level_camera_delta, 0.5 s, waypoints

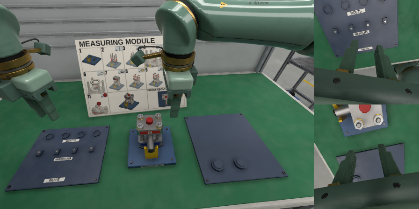R 42 265 288, 0 100 0, -8 0 100, 40. L -277 260 258, 1 100 0, 94 -1 -34, 30. Base. Camera 435, 0 67 75, 100 0 0

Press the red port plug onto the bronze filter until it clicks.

R596496484500500500505 L500499500500499501500 B500500500
